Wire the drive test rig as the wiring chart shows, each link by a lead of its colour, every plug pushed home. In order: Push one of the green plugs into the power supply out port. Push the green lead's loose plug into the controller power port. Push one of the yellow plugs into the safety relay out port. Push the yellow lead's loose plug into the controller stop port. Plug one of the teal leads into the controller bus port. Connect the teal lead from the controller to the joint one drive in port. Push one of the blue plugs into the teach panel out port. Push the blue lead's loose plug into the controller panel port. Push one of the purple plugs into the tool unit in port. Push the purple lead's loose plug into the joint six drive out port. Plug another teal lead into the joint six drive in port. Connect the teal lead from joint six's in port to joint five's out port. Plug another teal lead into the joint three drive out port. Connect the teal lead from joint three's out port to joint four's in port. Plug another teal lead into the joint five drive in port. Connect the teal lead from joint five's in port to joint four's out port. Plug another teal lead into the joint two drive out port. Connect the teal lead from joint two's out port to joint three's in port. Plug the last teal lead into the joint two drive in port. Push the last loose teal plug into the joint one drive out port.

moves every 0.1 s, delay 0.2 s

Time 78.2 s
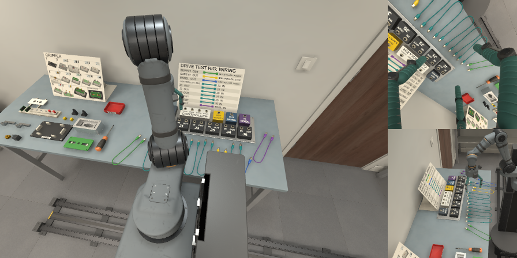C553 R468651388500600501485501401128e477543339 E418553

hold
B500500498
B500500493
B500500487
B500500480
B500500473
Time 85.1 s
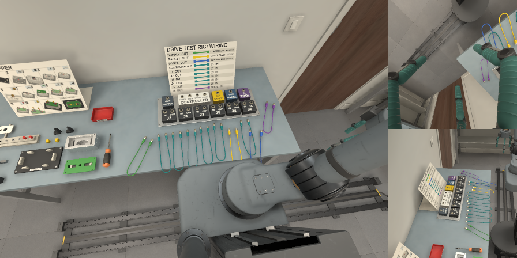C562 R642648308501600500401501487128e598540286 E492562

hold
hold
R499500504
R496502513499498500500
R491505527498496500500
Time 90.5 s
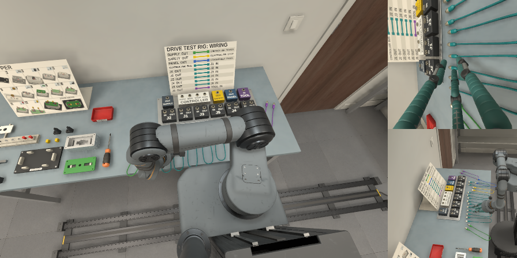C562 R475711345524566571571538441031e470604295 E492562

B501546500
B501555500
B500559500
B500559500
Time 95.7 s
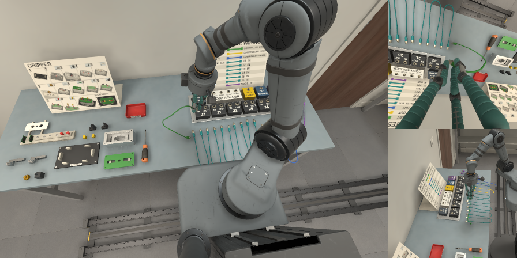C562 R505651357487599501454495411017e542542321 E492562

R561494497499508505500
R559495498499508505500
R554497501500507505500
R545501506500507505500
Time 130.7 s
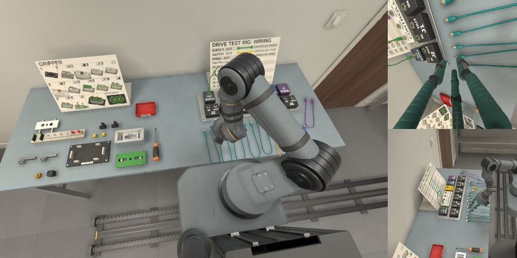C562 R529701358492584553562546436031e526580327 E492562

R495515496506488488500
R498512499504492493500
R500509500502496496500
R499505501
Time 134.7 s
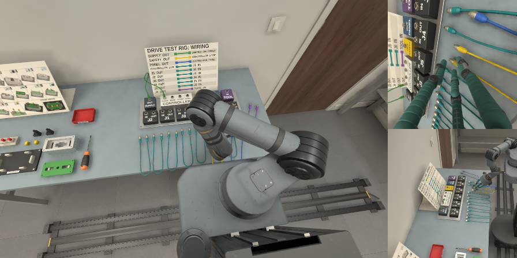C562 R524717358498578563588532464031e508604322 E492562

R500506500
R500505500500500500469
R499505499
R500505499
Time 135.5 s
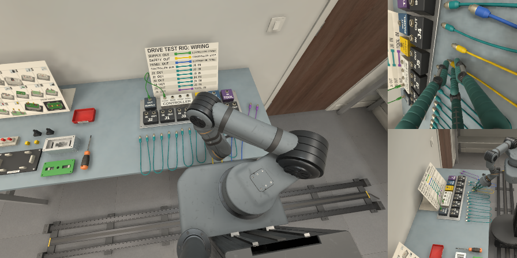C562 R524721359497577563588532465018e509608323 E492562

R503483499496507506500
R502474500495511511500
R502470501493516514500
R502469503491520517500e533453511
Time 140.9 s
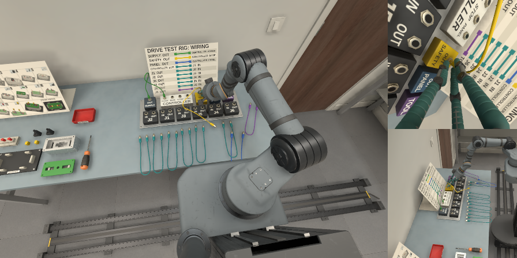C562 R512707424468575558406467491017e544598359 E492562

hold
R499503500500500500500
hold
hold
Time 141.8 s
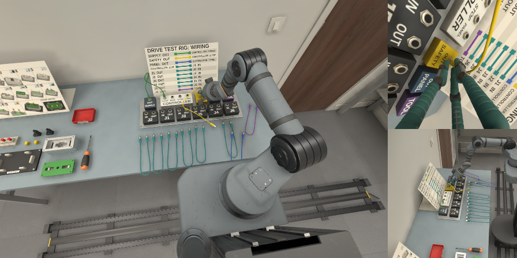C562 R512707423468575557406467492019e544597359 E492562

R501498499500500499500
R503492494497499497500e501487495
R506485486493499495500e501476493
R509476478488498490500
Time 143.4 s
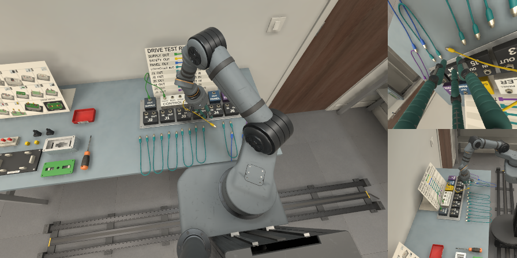C562 R519702378542591503413541471031e507582356 E492562

R502511498500499497500
hold
R500501500500500500500
R500500500
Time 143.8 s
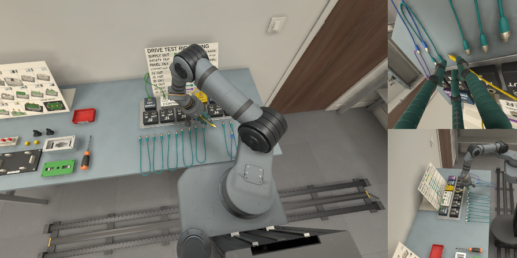C562 R520711375553585504420551468031e498593356 E492562

hold
hold
hold
R505506499499500499500
R509512497499501498500
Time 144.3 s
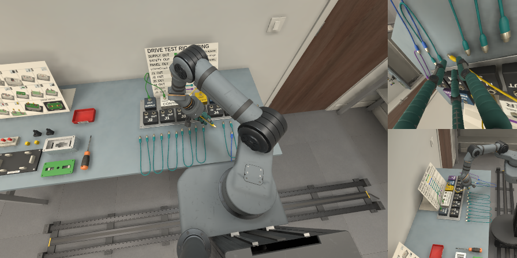C562 R520711375553585504420551468031e498593356 E492562

R512513496499501498500
R512511496499501498500
R510508497
R506506499
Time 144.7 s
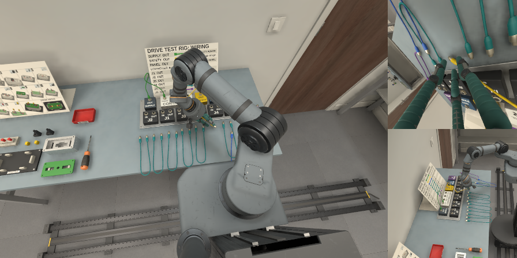C562 R524715373555584502421552468031e499598357 E492562

R502505501500500500500
R500505502500500500469
R499504503
R498502502
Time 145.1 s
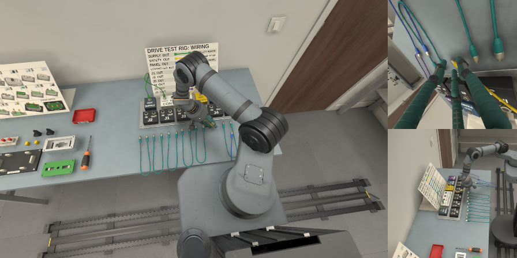C562 R527718373556583501422553468031e499601358 E492562

R499501501
hold
hold
R497491499500500503500
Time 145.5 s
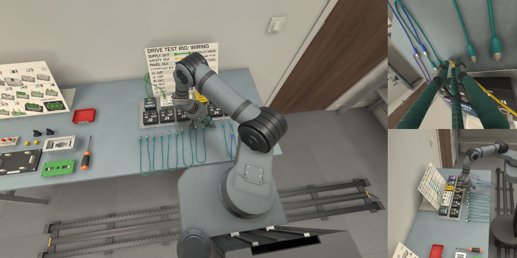C562 R526719374556583501422553468018e499602359 E492562

R492482498499500506500
R484474499499501510500
R475471502499502513500
R465470507500502516500
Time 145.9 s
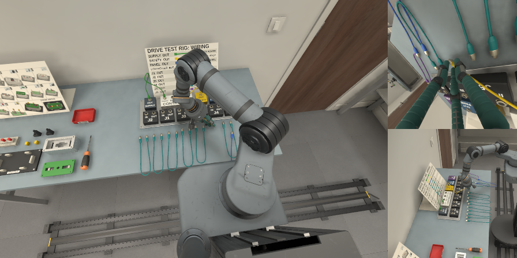C562 R525715373552586501419549468017e501596358 E492562

R458472512501503518500
R457476519503504519500
R459482526506504520500
R465490535509503521500
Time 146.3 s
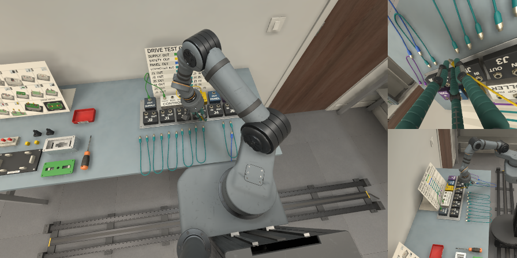C562 R510702376531595501409530471017e507579355 E492562

R470496543512503522500
R473501549515503523500e525509505
R475503550516503522500e523514505
R481504543516502519500e522520503
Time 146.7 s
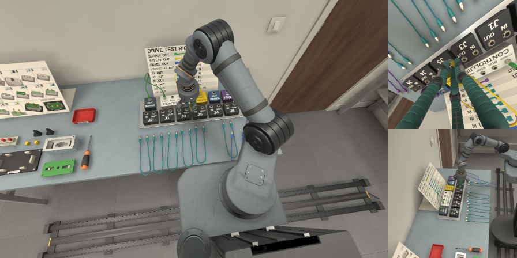C562 R494697391501599513403504478017e514574355 E492562

R486505534514501515500
R487506529512501513500
R487507525511501512500e513528498
R486510522510500512500
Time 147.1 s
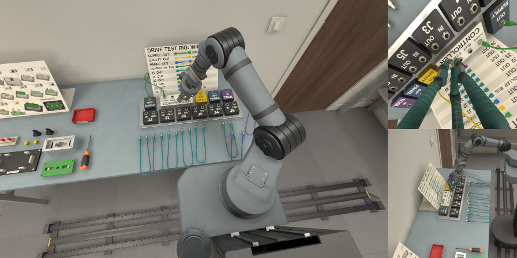C562 R486698409476591535404482479016e523582356 E492562

R491508515509500509500e517535488
R495506507506500505500e514529485
R498503502503500503500e531561454
R499502501e526551460
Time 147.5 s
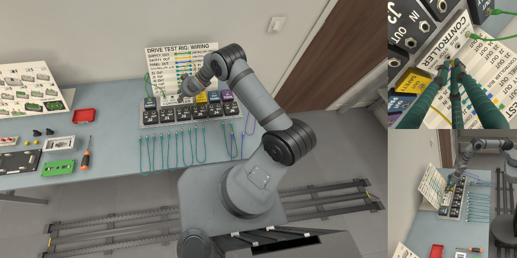C562 R481701418464581546407471477016e528594355 E492562

Re524549462
R500502501e524549462
Re524549462
Re525549462
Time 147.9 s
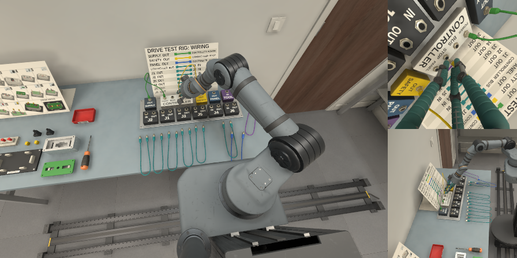C562 R480702419461578549408469476017e529598352 E492562

Re524549462
hold
hold
hold
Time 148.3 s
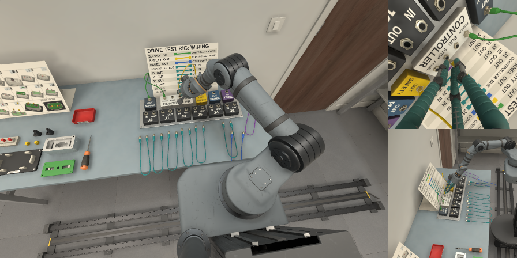C562 R480702419461578549408469476017e529598353 E492562

hold
R500503500501500501500
R500505499503501502500
R500505499
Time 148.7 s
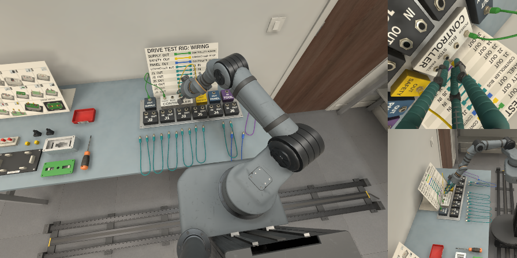C562 R480703419461578549408469476017e529598353 E492562

R500504500
R500505501
R500506500
R501507499
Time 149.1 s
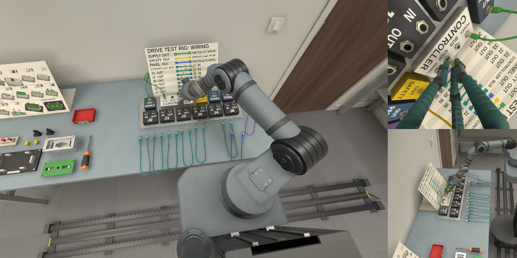C562 R480705419460576552408468476017e530602352 E492562

R501510498499500500500
R501514498498500499500
R502517497497500498500
R503516496
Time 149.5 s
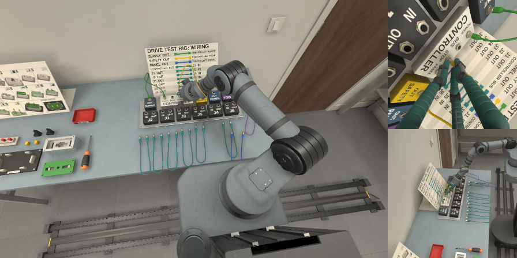C562 R480706420459575553409467476017e530604352 E492562

R503514496
R501508498
R500505499498500499500
R500504500
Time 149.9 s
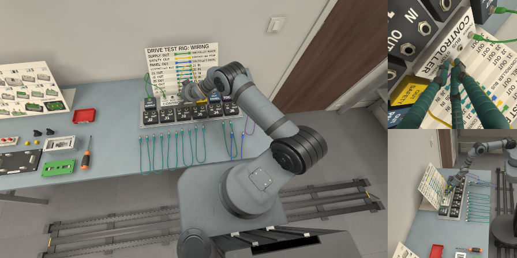C562 R480708420459575552409467475017e530605353 E492562

R500504500499500499500
hold
hold
hold
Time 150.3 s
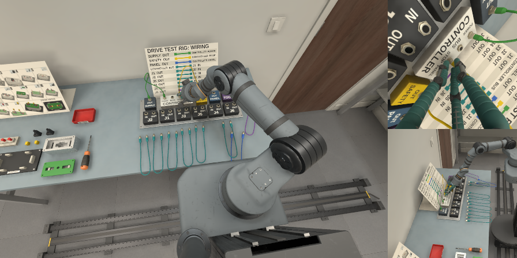C562 R480708419459575552409467475017e530604352 E492562

R500502500
R500501500499500500511
hold
hold
hold
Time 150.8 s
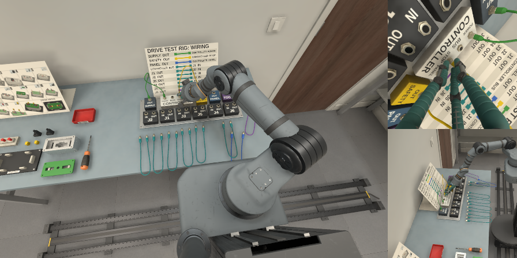C562 R480708419459575551409467476018e530604352 E492562

R501499499500500499500
R505494494502498497500
R510488487504495494500
R515484479506491489500
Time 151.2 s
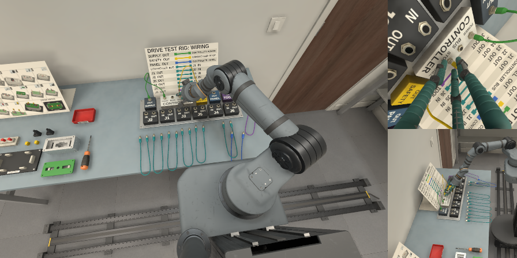C562 R480708419460576551409468476028e530604352 E492562

R517484474508487485503
R517489471510484480500
R518494469511482477500
R520498468511480475500
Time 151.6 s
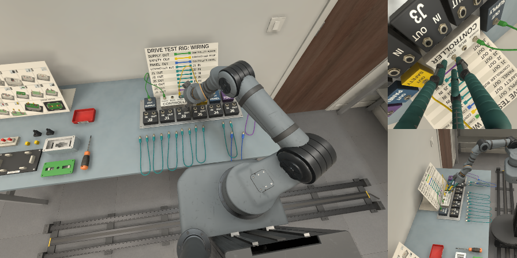C562 R486701411465577554409485462029e532597343 E492562

R522500468511479473500
R521500468510479473500
R520499467510479473500e482490484
R520499467509479473500e482493482
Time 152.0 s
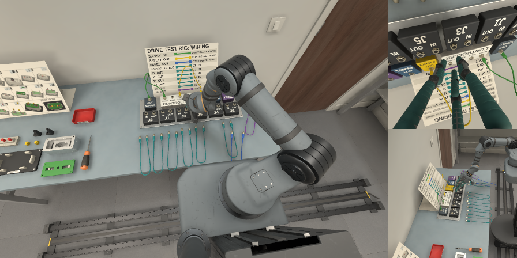C562 R493699398475578558423520440031e527587337 E492562

R522500468508479473500
R525501474507478474500
R530504481506478474500
R534506490506478474500
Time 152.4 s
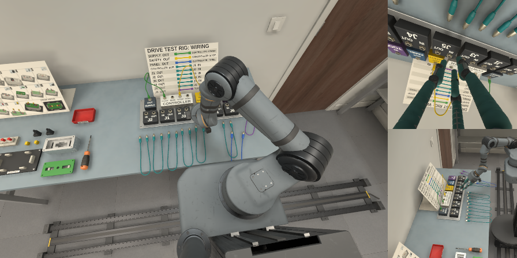C562 R502698384486577563460554426031e520583330 E492562

R539507496505477474500
R542509496504477475500
R541510492504477476500
R539511484504476475500e511523504
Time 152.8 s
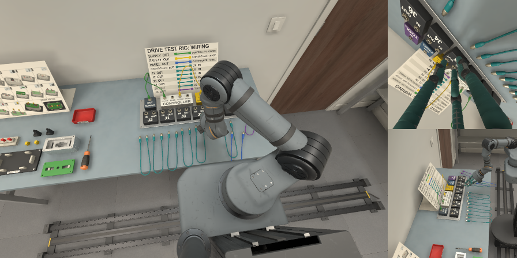C562 R516700377493574567511567427031e519587331 E492562

R538513477503476476500
R532515476502478478500
R526517480502481481500
R517518488501486486500
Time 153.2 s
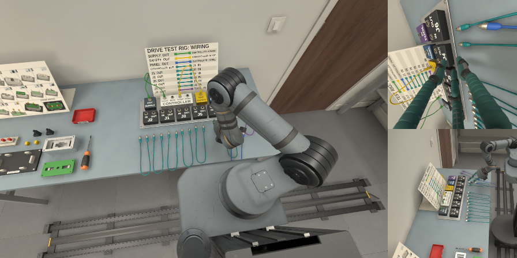C562 R536706370496572569565555447031e525597334 E492562

R510518495501490490500
R504514500500494494500
R501509501500497497500
R499504501
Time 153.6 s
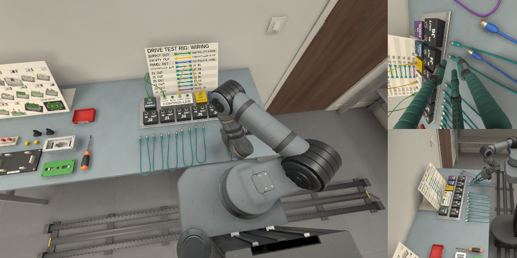C562 R544714364496571570586538466031e528610336 E492562

hold
hold
hold
hold
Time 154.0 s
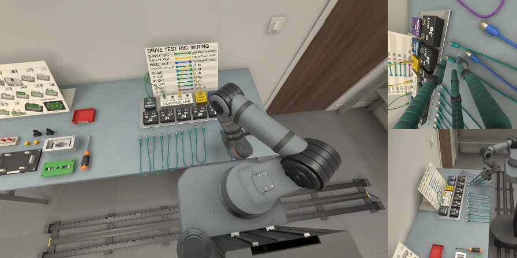C562 R545716364496571570588536469031e528613336 E492562

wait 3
R498503508
R497505516500500499500
R498506518
R499505517
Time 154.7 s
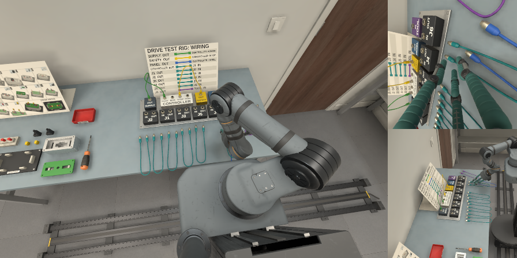C562 R544716366496571570588536469031e528613338 E492562

R500505512
R500504508
R499505503
R500505501501500500469
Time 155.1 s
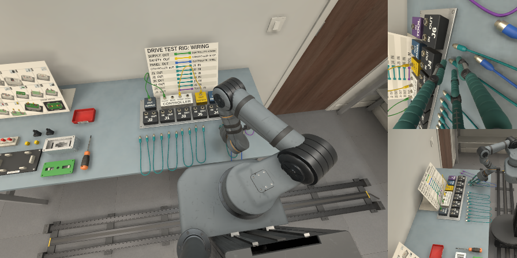C562 R544719373497571570588535469031e530613343 E492562

R500505499
R501506499
hold
R505504500499501499500
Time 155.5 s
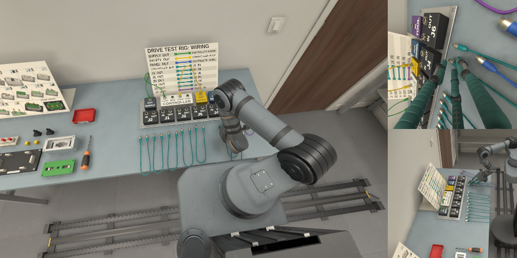C562 R543720374496570571588536469029e530615343 E492562

hold
hold
hold
R503493499498504502500
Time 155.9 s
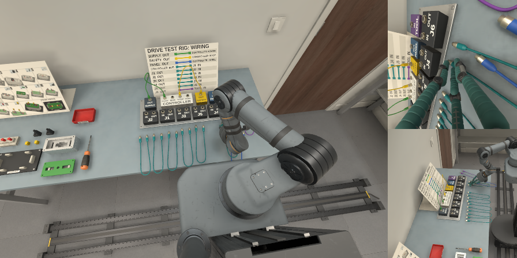C562 R543721374495570571588536470017e531616343 E492562

R503482497497508506500
R498471497496513511500
R495465497495517515500
R493463497493521518500e511442486
